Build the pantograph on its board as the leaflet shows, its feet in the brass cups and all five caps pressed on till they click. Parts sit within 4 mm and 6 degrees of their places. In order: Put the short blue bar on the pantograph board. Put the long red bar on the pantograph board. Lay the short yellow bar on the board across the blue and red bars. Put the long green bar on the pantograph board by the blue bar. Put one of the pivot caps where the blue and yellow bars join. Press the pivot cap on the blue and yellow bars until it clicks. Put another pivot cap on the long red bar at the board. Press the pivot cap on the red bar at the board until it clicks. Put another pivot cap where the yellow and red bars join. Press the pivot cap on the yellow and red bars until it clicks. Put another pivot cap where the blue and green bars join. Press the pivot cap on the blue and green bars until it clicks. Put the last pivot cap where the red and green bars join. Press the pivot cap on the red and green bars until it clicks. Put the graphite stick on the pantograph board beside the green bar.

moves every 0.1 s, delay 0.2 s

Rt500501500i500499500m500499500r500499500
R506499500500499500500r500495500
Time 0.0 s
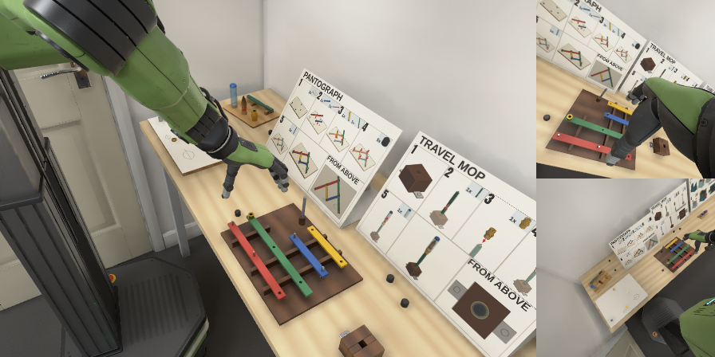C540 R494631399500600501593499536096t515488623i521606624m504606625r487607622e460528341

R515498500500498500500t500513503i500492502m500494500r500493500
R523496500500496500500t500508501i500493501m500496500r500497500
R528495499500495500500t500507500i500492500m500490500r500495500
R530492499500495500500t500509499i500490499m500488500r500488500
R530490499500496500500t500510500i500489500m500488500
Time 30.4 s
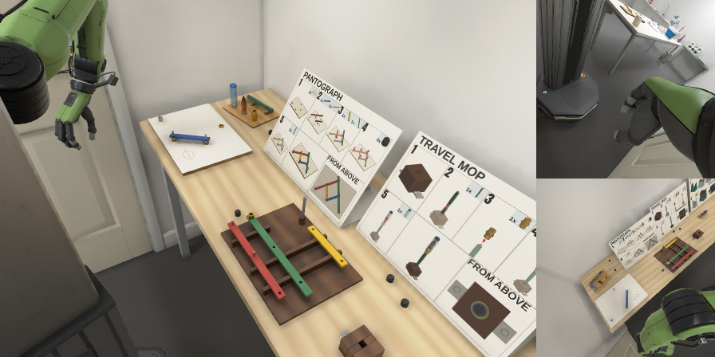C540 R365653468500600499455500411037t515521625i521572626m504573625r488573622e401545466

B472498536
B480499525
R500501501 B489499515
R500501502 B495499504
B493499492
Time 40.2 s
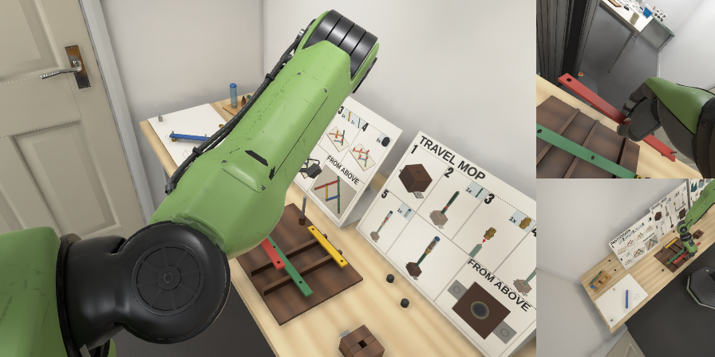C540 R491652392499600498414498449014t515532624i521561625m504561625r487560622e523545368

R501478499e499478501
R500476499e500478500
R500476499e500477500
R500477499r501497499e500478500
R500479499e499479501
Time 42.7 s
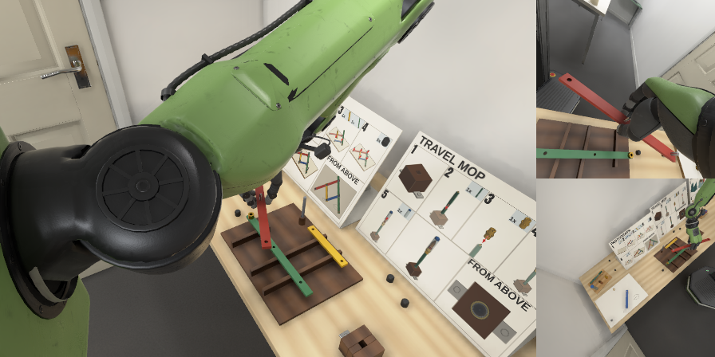C540 R495637393500600499401500486014t515532624i521561625m504561625r488559622e535531361

R505507500500512500500
R504506500501510500500
R504507501501511500500
R504508500500513500500
R505509500500514500500
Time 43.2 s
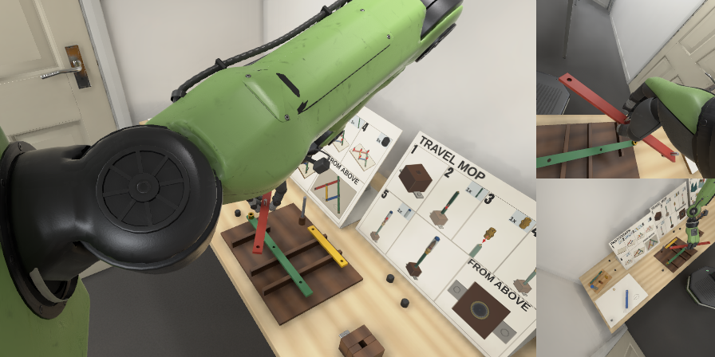C540 R498641394500600499400500507014t515532624i521561625m504561625r488559622e540534356

R506509500500514500500
R506508501500514500500
R505508501500514500500
R504507501500514500500
R504507500500513500500
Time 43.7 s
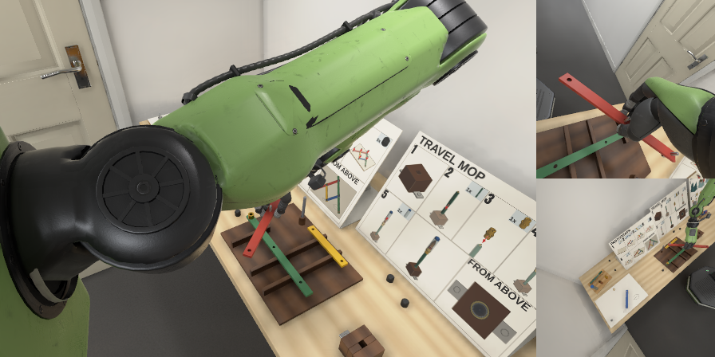C540 R501645394500600499405500533014t515532624i521561625m504561625r488559622e546539351

R504506500501512500500
R504505500501511500500
R504505500500511500500
R505505501500513500500i500493498m500499500r500497499
R505506500500514500500
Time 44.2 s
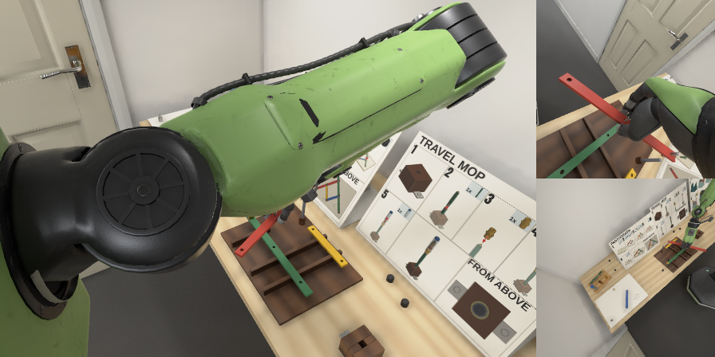C540 R503649395499600500415500553014t515532624i521561625m504561625r488559622e550543347

R505505499500514500500
R505505500500514500500
R505504501500514499500t500509498i500494498
R505504500500513499500
R505504499500513500500
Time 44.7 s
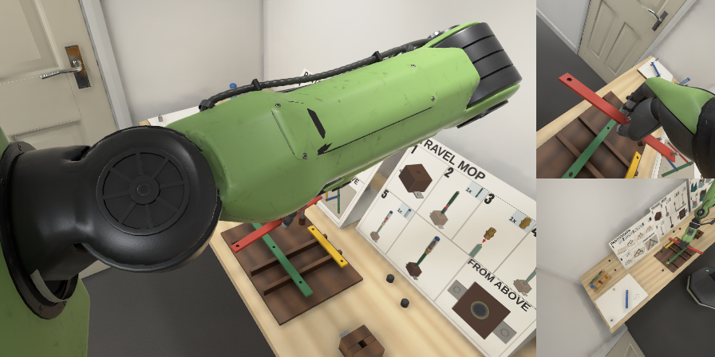C540 R507652395499600500432500573014t515532624i521561625m504561625r488559622e553546343

R504503499500512500500t500508498i500495499m500500499
R503501500501511500500i500496499r500498499
R504501501501511500500t499504499m500498500
R504501501500512500500t500501500r500503501
R504501501500512500500t500499500m500499500r500501501
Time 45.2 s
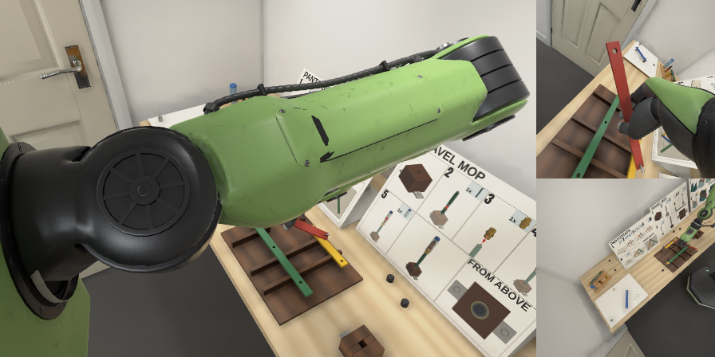C540 R509653395500600500451499587005t515538623i521556624m504561624r488557621e554549340

R503500501500511500500i500502501r500503500
R503500500500511500500t500499501r500502500
R504500500500512500500t500498501i500502501
R504500500500512500500t500496501i500503500m500501500
R503500500500511499500m500501501
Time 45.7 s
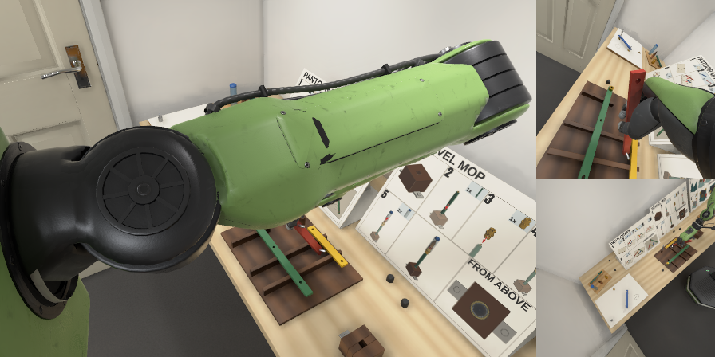C540 R512654396499600500471500596007t515537623i521558625m504559625r488560621e554549340

R503500500500510499500
R503500500500509500500
R502499500500507500500
R502500500500506500500
R502500500500506500500
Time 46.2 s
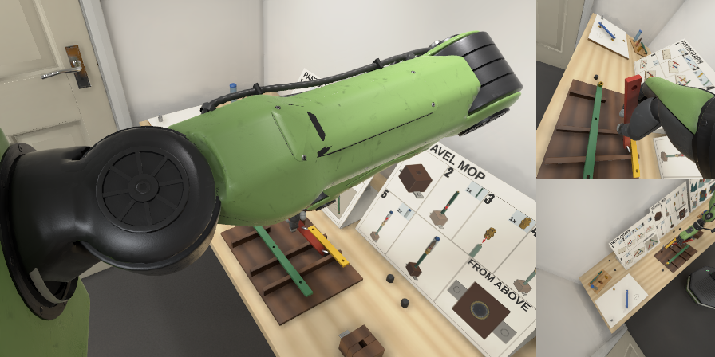C540 R514654396500600501490499599012t515533624i521561625m504560626r488561621e552547343

R503500500500507500500
R502500500500505500500
hold
hold
Rt500504500i500497500m500495499r500496500
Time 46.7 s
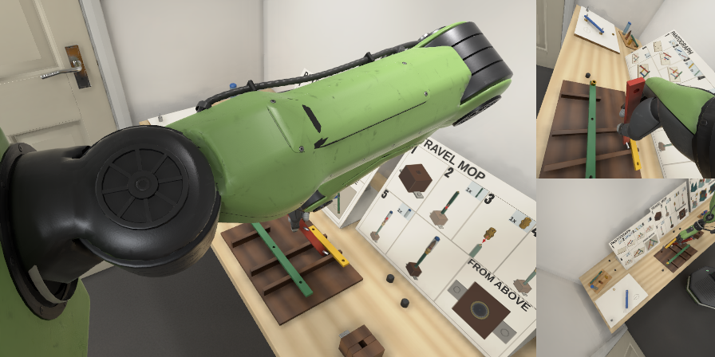C540 R515654396499600501500499600012t515533624i521561625m504560626r488561621e551546346

Ri500496500r500495500
Rt500504500m500495500r500495500
Rt500499500i500496500m500500501r500495500
Ri500496500m500501500r500495500
Ri500496500r500500499
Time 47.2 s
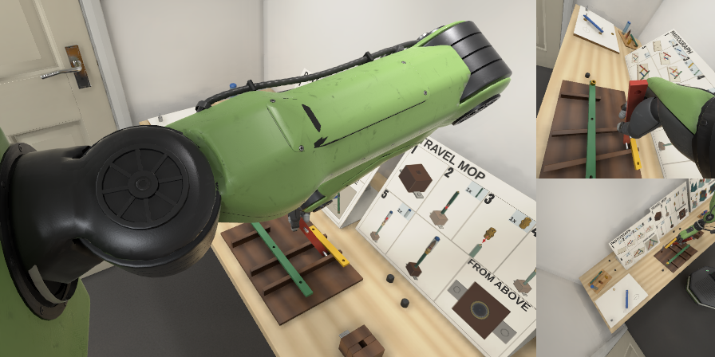C540 R515654396500600501500499600006t515536625i521557625m504556626r488556622e551546346

Ri500496500
Rt500507498i500498499m500497499r500498499
R497499500t500513496i499496497m500495498r500499500
R495498499t501517494i499494497m500494498r500498499
R493498499t500512496i500497498r501498499
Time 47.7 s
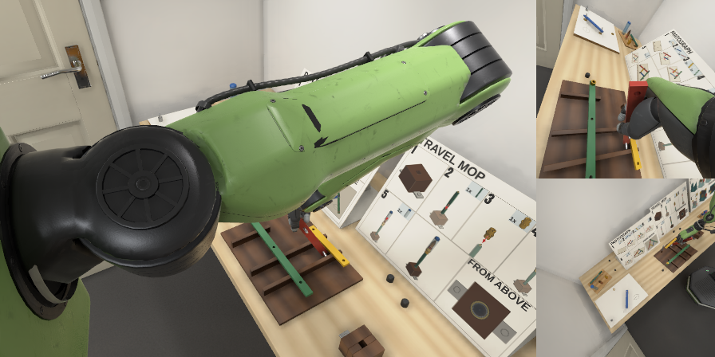C540 R515654396500600501500499600002t516536624i521551624m504556625r487555621e550546346

R492498499499500501500t499507498i500498500
R492498498i500498499r500499500
R494497498t499505498i500498499m501498499r500501500
R497498499t499504499i500499500
hold
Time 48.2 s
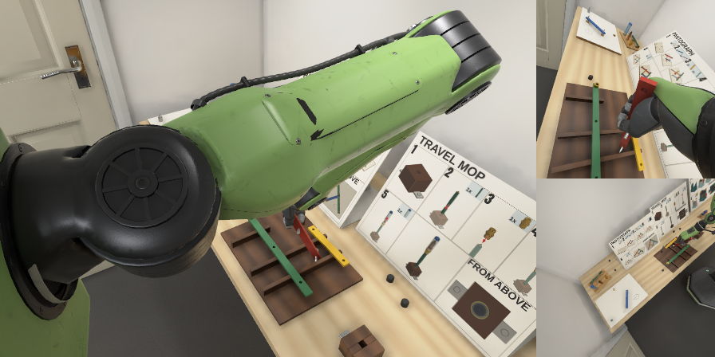C540 R512653395499600500499500600000t516540623i521551624m504554625r488553621e548544349

Rr500501501
hold
R499499500i500498499
R499495500t500505498r500499500e499495501
R499487500e499487501
R500479500e502482498
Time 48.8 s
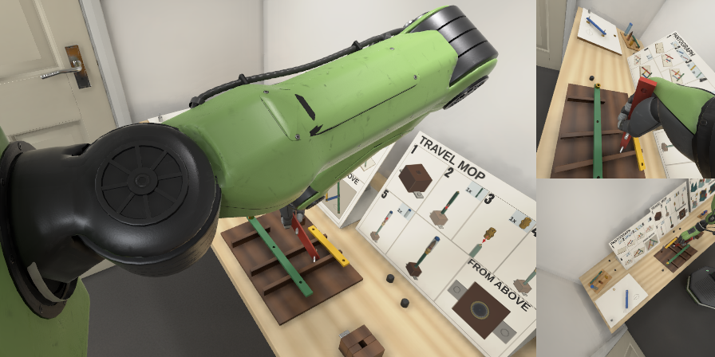C540 R511652395499600500500500600000t516540623i521551624m504555625r488555622e548543350

R500474500e503479495
R500473499m500498500r500499500e503479496
R500476499t500504499e500478500
R500483500e497479504
R500492500
